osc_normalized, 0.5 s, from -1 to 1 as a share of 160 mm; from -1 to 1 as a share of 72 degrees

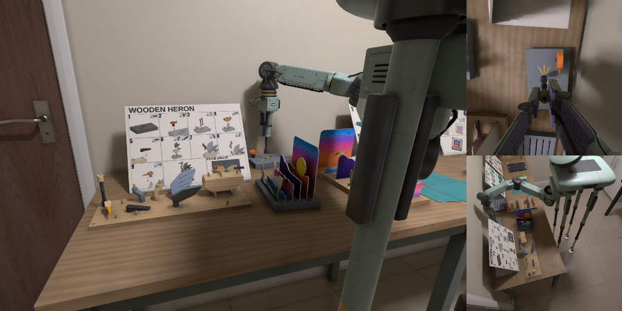R 801 59 143, -1 0 -100, 99 15 -1, 12. Base. Camera -156 398 364, 93 -19 -31, -20 -98 1

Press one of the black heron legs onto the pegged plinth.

[0.002, -0.008, -0.045, -0.002, -0.007, 0.000, 0.88, 0.000, 0.000, 0.000]
